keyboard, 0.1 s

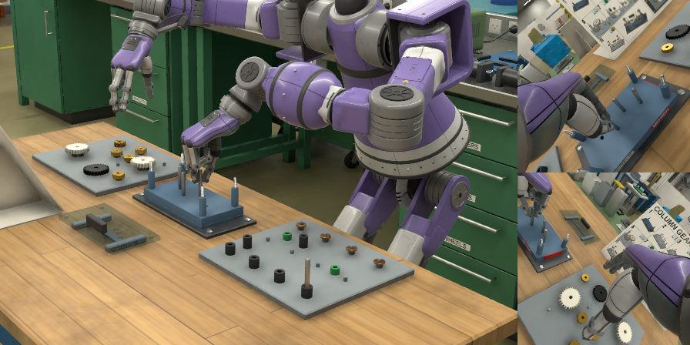R -264 500 1813, -1 100 0, -43 0 -90, 96, tips 15 -12 123, 24 106 124, 6 106 125, -10 41 66. L -109 584 1569, -5 100 0, 95 5 32, 0, tips 17 -35 125, 17 -54 126, 7 -45 63, -10 -43 55. Base. Camera 662, 0 34 94, 100 -1 0

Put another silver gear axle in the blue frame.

L> f2
